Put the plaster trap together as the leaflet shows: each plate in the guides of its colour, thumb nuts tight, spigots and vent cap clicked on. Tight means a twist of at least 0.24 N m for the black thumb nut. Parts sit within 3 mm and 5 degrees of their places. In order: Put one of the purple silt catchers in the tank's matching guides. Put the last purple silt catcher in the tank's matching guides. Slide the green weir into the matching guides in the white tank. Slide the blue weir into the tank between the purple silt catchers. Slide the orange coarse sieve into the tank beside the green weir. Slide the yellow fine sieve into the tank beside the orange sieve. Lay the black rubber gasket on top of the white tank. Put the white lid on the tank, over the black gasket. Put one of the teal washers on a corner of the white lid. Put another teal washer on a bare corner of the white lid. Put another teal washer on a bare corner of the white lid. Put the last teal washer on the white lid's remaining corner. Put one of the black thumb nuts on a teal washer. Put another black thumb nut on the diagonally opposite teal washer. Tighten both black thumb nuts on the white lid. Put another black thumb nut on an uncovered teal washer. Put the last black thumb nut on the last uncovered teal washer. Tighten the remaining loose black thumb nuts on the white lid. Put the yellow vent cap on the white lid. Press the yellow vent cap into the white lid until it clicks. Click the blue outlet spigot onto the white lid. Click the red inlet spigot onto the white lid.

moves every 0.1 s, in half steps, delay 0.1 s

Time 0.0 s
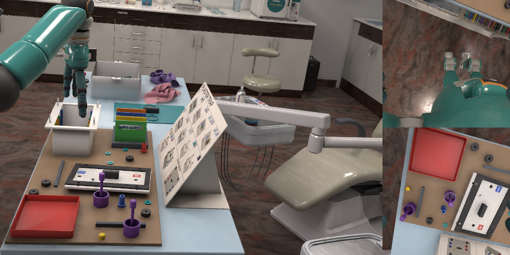C522 R437598526500600500460500592126t500425646i512574647m488574647e411575466 L350591588501600500539499408126t500575645i512426647m488426647e327569650

hold
B501501499
B503505496
B505510492
B508516488
B511521485
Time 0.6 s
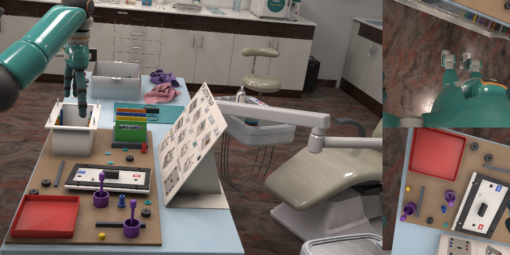C522 R437598527500600500461500592126t500425646i512574647m488574647e410575467 L351591589501600500538500408126t500575645i512426647m488426647e328569652

B513524481
B515528478
B517531476
B519534474
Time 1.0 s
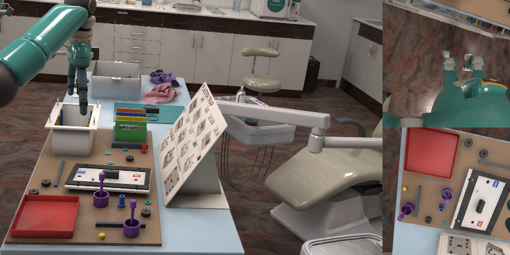C522 R438598531500600500466500594126t500425646i512574647m488574647e408575473 L355591599501600500533499406126t500575645i512426647m488426647e336569661

B520535473
B521536472
B521536471
B520536471
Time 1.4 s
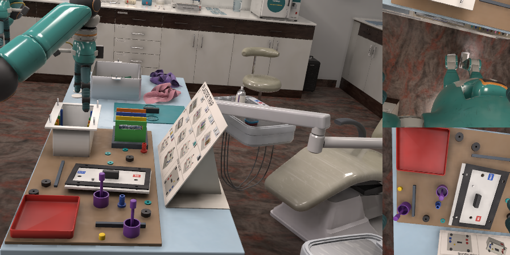C522 R440598538500600500475500597126t500425646i512574647m488574647e404575484 L364591613501600500524499403126t500575645i512426647m488426647e352569679

B519535473
B518533475
B517531476
B515527478
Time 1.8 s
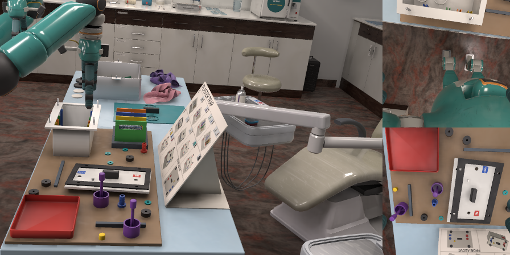C522 R442598544500600500482500598126t500425646i512574647m488574647e403575490 L371591624501600499517499402126t500575645i512426647m488426647e363569688

B513524481
B511519485
B508515489
B505510492
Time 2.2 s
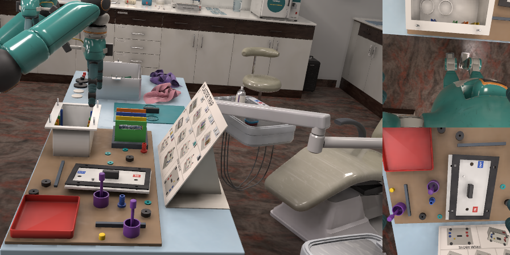C522 R444598548500600500488500599126t500425646i512574647m488574647e401575497 L378591632501600499511499401126t500575645i512426647m488426647e374569698

hold
hold
hold
hold
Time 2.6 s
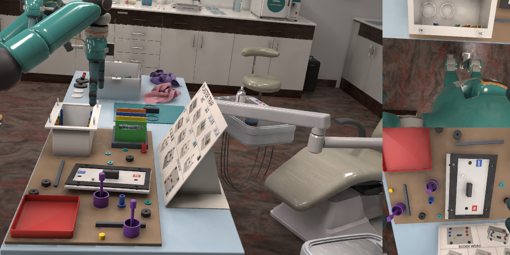C522 R444598548500600500489500599126t500425646i512574647m488574647e401575498 L379591633501600499510499401126t500575645i512426647m488426647e375569698

hold
R504518496500488500500t500501500i500499500m500499500e496502492 L509510519e485504517
R507538490500476500500t500510500i500490500m500490500e491504481 L516522537e472512536
R509548486500470500500t500512500i500488500m500488500e491506479 L525534557e457524554
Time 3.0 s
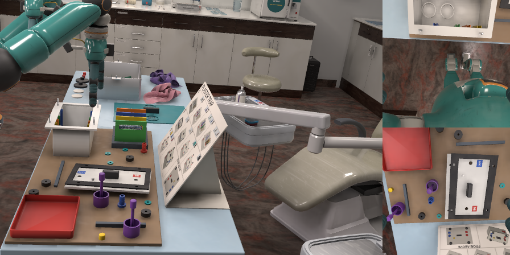C522 R444601547500600500483500599126t500426646i512573647m488573647e400575496 L381593635501600500510500401126t500575645i512426647m488426647e372570702

R511548489500468500500t500511500i500489500m500489500e491508481 L532542572e451532559
R511550489500468500500t500508499i500490499m500490499e497514482 L537550584e450544561
R509548488500468500500t500506500i500489500m500489500 L539552588500500500500e451548557
R511548487500470500500t500506500i500489500m500489500 L541552590
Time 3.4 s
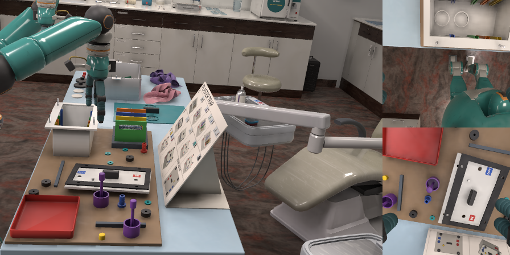C522 R446610545500600500463500593104t500439646i512560647m488560647e399577493 L387601649501600499510499401126t500575645i512426647m488426647e365576712

R511548487500470500500t500506500i500488500m500488500 L541552590
R509548486500468500500t500507500i500489500m500489500 L541552590
R509550486500468500500t500508500i500489500m500489500 L539552588
R511548487500468500500t500508500i500488500m500488500 L539550584
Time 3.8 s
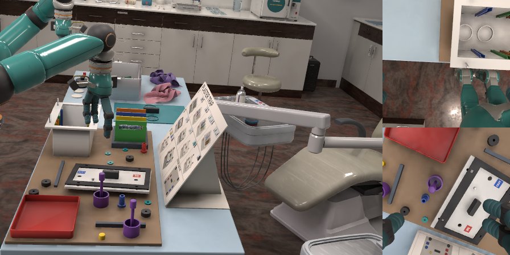C522 R448621542500600500443500582083t500446646i512546647m488546647e400582490 L396612668500600499510499401126t500575645i512426647m488426647e354586722

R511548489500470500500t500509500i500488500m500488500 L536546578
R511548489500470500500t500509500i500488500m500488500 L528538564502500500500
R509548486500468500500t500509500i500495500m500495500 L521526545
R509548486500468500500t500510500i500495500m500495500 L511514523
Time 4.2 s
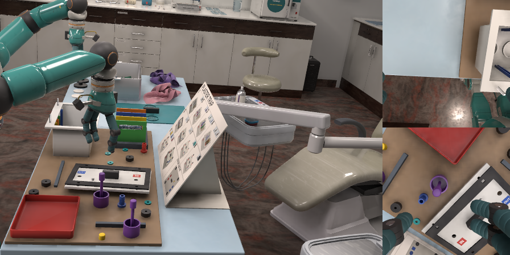C522 R451631540500600500425500567059t500456646i512533647m488533647e400587487 L403622685500600499510499401126t500575645i512426647m488426647e347591726

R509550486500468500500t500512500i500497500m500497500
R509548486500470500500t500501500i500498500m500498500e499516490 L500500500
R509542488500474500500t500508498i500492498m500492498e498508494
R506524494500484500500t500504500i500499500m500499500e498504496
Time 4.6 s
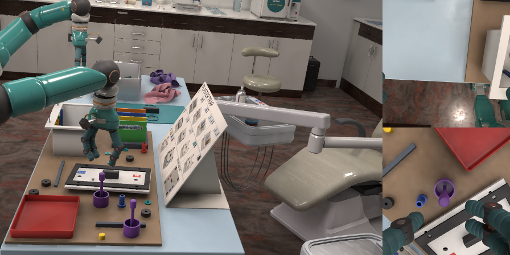C522 R453642537500600500412500547044t500467646i512528647m488528647e400591485 L405624688500600500510500400126t500575645i512426647m488426647e346592726

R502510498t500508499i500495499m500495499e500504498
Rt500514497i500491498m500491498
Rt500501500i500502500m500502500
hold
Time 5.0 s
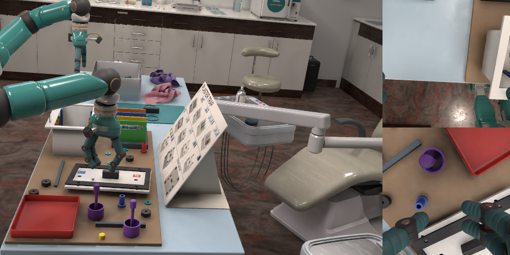C522 R453645536500600500409500541031t500475645i512523646m488523646e400592484 L405624688500600500510500401126t500575645i512426647m488426647e346592726

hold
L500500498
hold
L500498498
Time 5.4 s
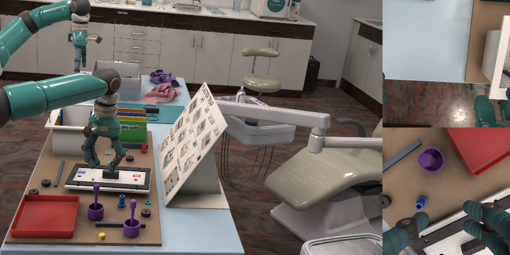C522 R453645536500600500409500541036t500473645i512526646m488526646e400592484 L405624688500600500510500400126t500575645i512426647m488426647e346592726

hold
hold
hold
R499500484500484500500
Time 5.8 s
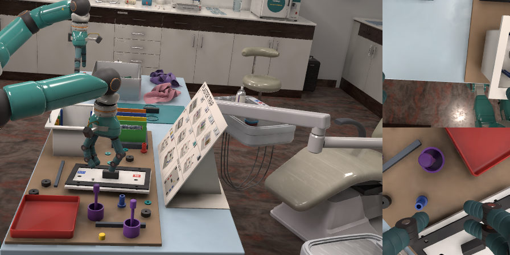C522 R453645536500600500409500541037t500472645i512527646m488527646e400592484 L405623688500600500510500400126t500575645i512426647m488426647e346592726

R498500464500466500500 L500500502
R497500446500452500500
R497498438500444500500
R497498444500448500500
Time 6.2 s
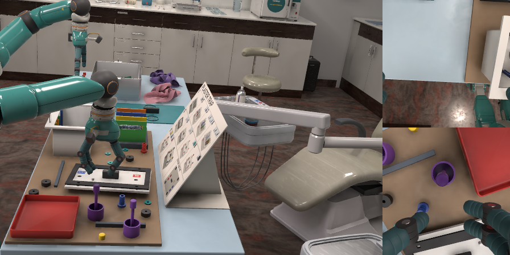C522 R453645526500600500400500509037t500472645i512527646m488527646e396593479 L405623688500600500510500400126t500575645i512426647m488426647e346592726

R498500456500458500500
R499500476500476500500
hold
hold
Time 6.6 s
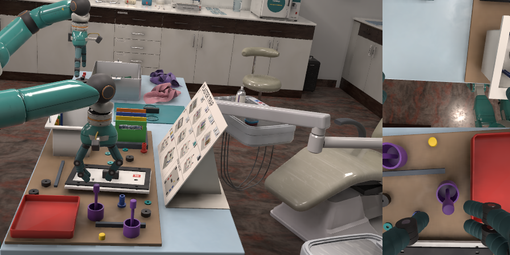C522 R453645520500600500401500489037t500472645i512527646m488527646e393594476 L405623688500600500510500401126t500575645i512426647m488426647e346592726

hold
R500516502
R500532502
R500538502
